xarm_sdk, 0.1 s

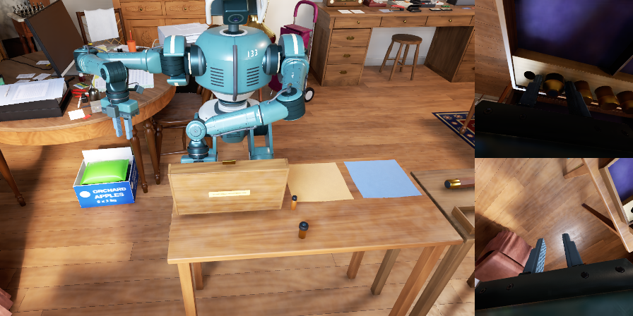R 304 -380 951, 8 -4 -100, 42 91 0, 30. L 443 -130 807, 34 1 -94, -3 100 0, 42. Base. Camera 1253 -58 1529, -81 5 -59, 6 100 0
right.set_servo_cartesian([303.5, -380.0, 951.1, -180.0, 4.9, 155.3])
right.set_gripper_position(233)
left.set_servo_cartesian([443.1, -130.2, 806.9, -179.8, 19.9, -178.4])
left.set_gripper_position(325)
base.move(0.0, 0.0, 0.0)

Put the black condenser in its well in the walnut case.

left.set_servo_cartesian([442.0, -129.2, 819.9, -179.8, 20.0, -178.4])
left.set_gripper_position(382)
base.move(-0.1, -0.1, 0.0)
